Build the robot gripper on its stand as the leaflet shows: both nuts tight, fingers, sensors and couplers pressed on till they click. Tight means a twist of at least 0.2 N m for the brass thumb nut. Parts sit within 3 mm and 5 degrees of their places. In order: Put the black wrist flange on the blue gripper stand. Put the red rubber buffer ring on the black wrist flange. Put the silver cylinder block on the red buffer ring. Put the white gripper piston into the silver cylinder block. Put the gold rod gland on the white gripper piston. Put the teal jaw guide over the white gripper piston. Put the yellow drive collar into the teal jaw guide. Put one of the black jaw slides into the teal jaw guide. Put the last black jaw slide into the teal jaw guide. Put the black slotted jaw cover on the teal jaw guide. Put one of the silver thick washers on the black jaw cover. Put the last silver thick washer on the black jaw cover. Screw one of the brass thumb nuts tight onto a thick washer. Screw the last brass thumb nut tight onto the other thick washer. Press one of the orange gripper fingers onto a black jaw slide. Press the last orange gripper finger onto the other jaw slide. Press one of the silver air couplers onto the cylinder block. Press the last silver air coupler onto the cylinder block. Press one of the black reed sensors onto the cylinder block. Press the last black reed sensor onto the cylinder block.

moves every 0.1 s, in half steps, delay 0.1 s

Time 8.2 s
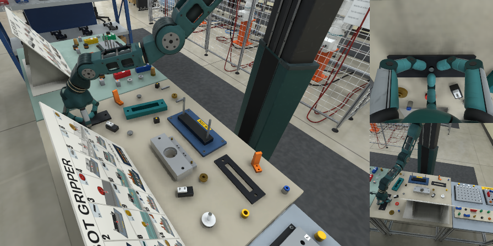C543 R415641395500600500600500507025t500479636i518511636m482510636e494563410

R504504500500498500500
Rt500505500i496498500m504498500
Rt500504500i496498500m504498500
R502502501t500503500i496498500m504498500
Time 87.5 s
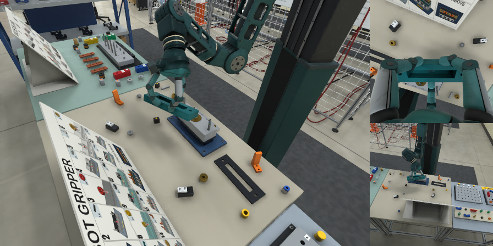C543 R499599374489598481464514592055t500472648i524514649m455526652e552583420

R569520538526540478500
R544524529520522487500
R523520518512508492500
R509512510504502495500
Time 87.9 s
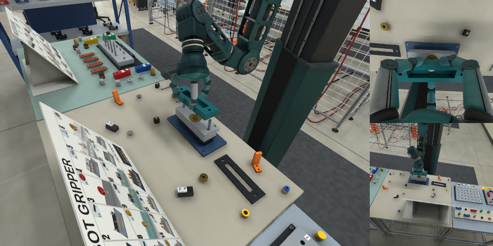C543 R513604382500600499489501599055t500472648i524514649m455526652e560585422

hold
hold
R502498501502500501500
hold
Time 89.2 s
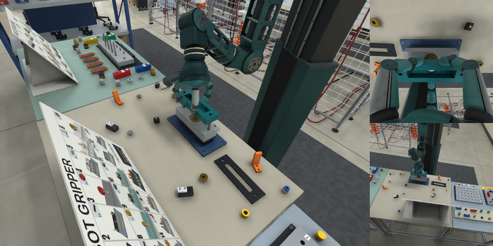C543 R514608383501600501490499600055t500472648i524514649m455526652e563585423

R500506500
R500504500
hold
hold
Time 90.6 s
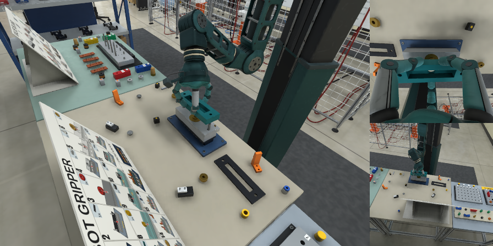C543 R514609383501600501490499600054t500472648i523513649m455526652e563585423

R497496501500500500500
R498496499
hold
hold
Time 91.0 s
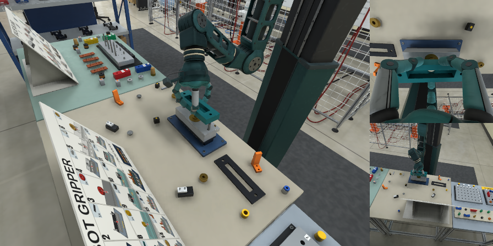C543 R513609383501600501490499600054t500472648i523513649m455526652e563585423

hold
R500498500
R501498498
R503498499
R503498499
R504498501
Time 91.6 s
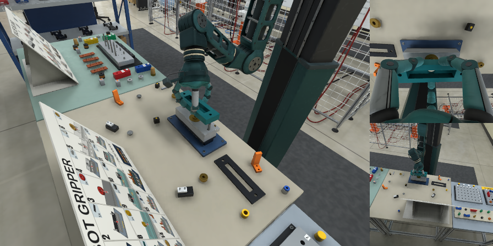C543 R514609383501600501490499600054t500472648i523513648m454526652e563585423

hold
hold
R501498503
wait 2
R501498503m547473480
R500498506
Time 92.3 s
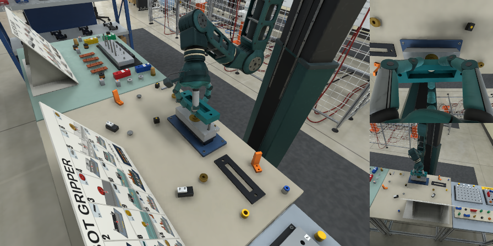C543 R514609383501600501490499599054t500473648i523513648m454526652e563585423

hold
R498498506i479488488
R497498503
R495498502
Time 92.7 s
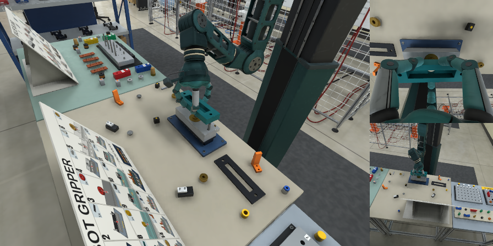C543 R514609383501600501490499599054t500473648i523513648m454526652e563585423

R494498500
R494498498
R496498499
hold
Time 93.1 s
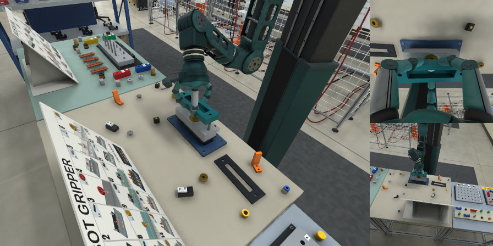C543 R513609383501600501491499600054t500473648i523513649m454526652e563585423

R500496500
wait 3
R499498497
R501498496
hold
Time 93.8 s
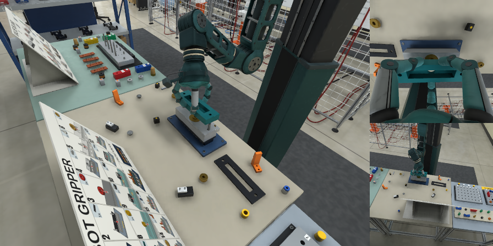C543 R513609383501600501491499600054t500473648i523513648m454526652e563585423

R503498499
R504498500
R506498502
R506498502
R505498504
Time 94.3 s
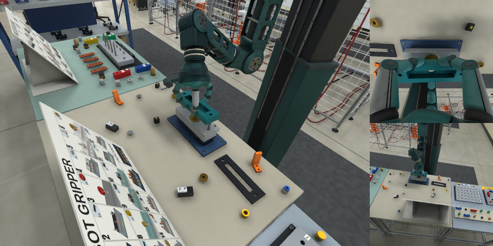C543 R514609383501600501490499599054t500473648i523513648m454526653e563585423

R503498503
hold
R501498503
hold
hold
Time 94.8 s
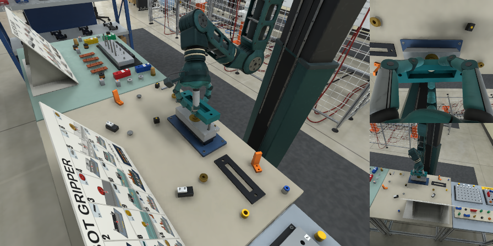C543 R514609383501600501490499599054t500473648i523513648m454526653e563585423

R501500503503502499500
hold
R502500501504500500500
R502502501506500500500
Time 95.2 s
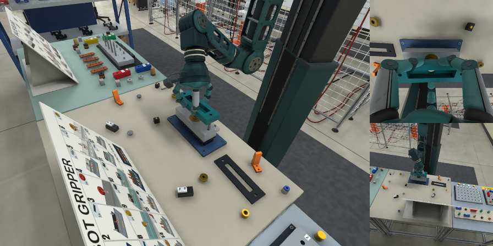C543 R514609383501600502489498599054t500473648i523513648m454526653e563585423

R502502501
R503502499504502500500
hold
hold
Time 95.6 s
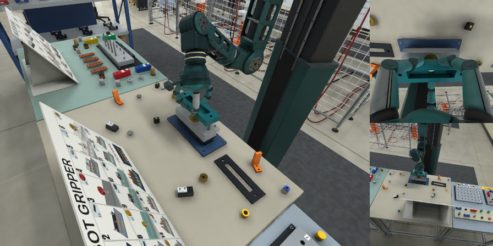C543 R514610383500600506489494599054t500473648i523513648m454526653e563585423

hold
R501510503
R501524503
R501530503
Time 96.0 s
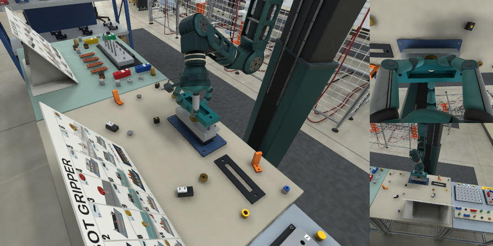C543 R514613383500600506489494599054t500473648i523513648m454526652e564585423

R502532501
R502526501
R502518501
R501510503
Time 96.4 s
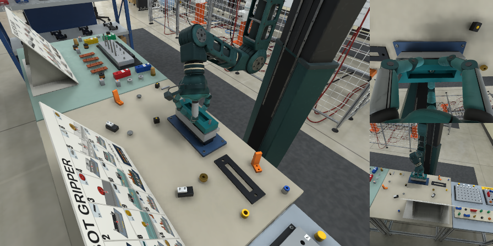C543 R514618383500600506490494599054t500473648i523513648m454526652e566585425

hold
hold
hold
hold
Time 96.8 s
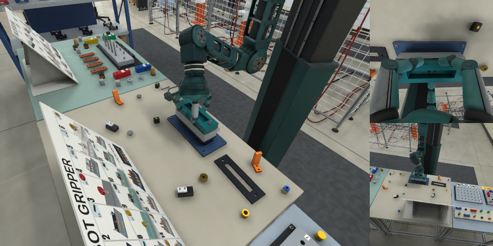C543 R514618383500600506490494599054t500473648i523513648m454526652e566585425

R502502501
R503500499
R504500501
hold
R503500503
hold
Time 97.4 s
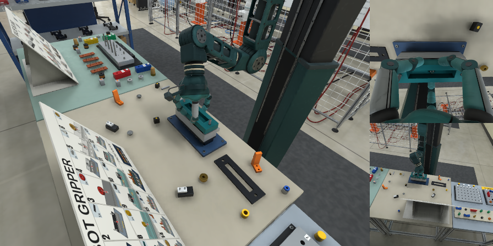C543 R514618383500600506489494599054t500473648i523513648m454526652e566585425

R500500504
hold
R499500502
R500500500
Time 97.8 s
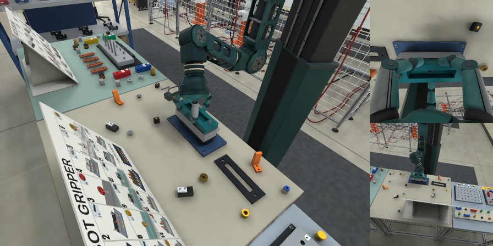C543 R514618383501600506489494599054t500473648i523513648m454526652e566585425

hold
R503500499
R502502501
hold
R502504501
R502506501
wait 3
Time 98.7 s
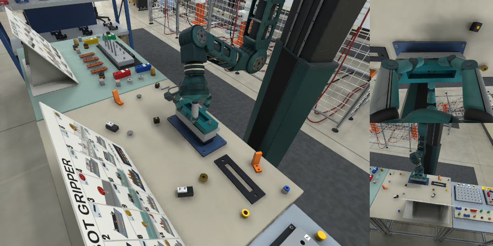C543 R514618383500600506489494599054t500473648i523513648m454526652e566585425

R500502500
R500500500
hold
R503500499
R504500500
R506500502
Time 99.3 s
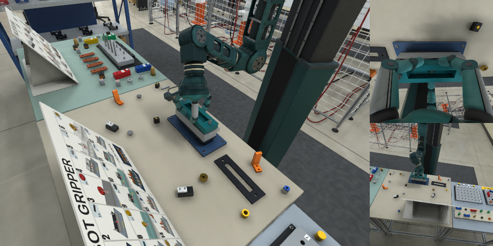C543 R514618383500600506490494599054t500473648i523513648m454526652e566585425

hold
R502500505
hold
R500500504
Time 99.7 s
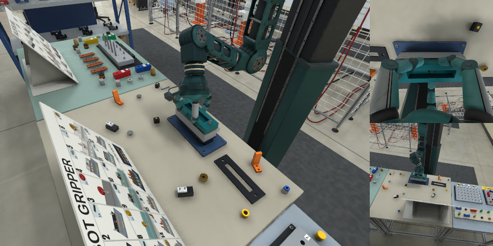C543 R514618383500600505489495599054t500473648i523513648m454526652e567585425

R499500502
hold
R500502500
R502502501
R502504501
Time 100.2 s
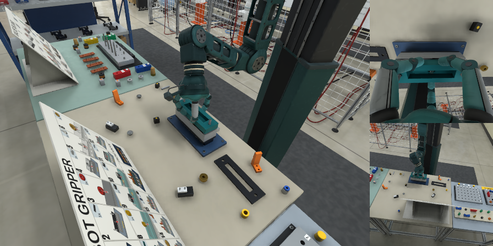C543 R514618383500600506489494599054t500473648i522513648m454526652e566585425

R502506501
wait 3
R501502503
R500498504
hold
R500498504
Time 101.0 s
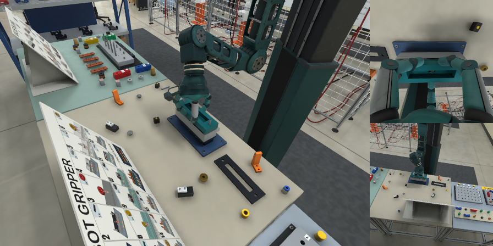C543 R514618383501600506489494599054t500473648i522513648m454526652e566585425

hold
R500500504
R500502504
R500504504
R500506504
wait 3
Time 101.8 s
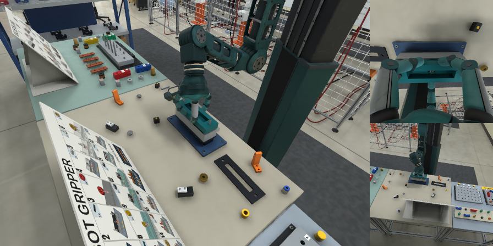C543 R514618383500600506489495599054t500473648i522513648m454526652e566585425

hold
R501502503500500500500
R501500503
R501500503500500500500
R501498503
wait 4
R499496502500498500500
hold
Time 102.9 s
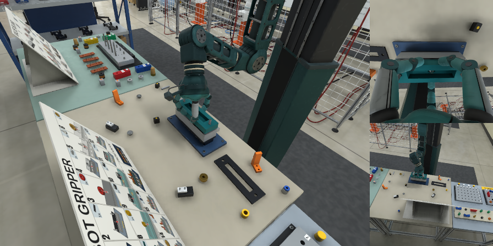C543 R514618383500600505488495599054t500473648i522513648m454526652e566585425

R499498502
hold
R499500502
R499502502
R499504502
hold
R499506502
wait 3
R499502502
R499498502
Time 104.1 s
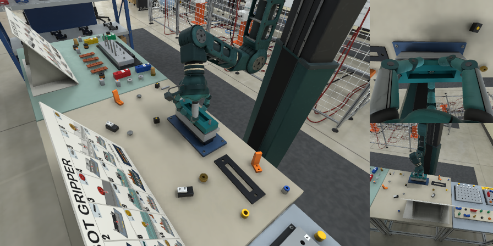C543 R514618383500600505488495599053t500473647i522513648m454526652e566585424

R499496502
R497498501
hold
R497500501
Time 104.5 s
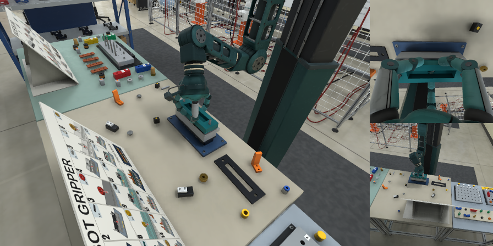C543 R514618383500600505488495599053t500473648i522513648m454526652e566585424

hold
R498502499
hold
R499504502
hold
R499506502
hold
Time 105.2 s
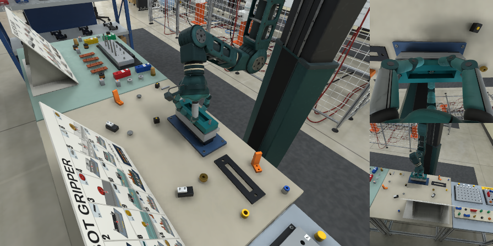C543 R514618383500600505488495599053t500473647i522513648m454527652e566585425

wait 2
R499502502
R497500501
hold
R497500501500500500500
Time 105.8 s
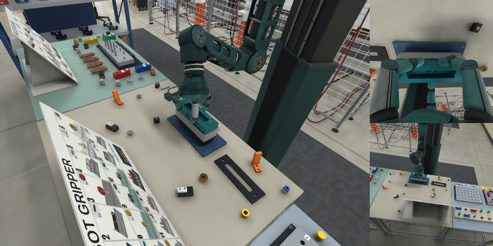C543 R514618383500600505488495599053t500473647i522513648m454527652e566585424

R498500499
R499502497
R501502498
R503498499
R504496500
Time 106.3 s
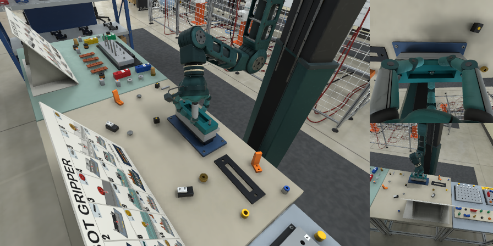C543 R514619383500600505488495599053t500473647i522513648m454526652e566585425

R506496502
R505498504
R504498506
R503498508
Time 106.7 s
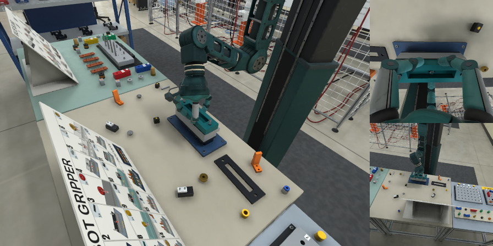C543 R514619383500600505488495599053t500473648i522513648m454526652e567585425

R503498510
R501498509
R499498508
R498498506
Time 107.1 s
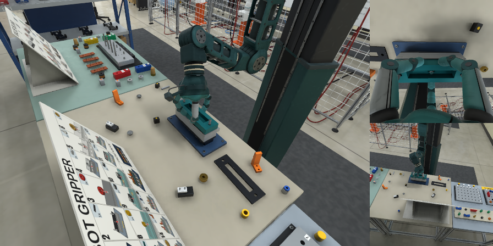C543 R514619383500600505488495599053t500473648i522513648m454527652e567585425

R496498505
R497500503
R499500502t500511496
R501500503
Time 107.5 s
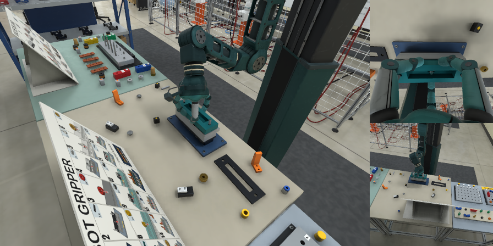C543 R514619383500600505489495599053t500474648i522513648m454527652e566585425

R501500503
R501500503
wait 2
R501502503t500508497i483490491m544475483
Rt500495502i498499500m528484494
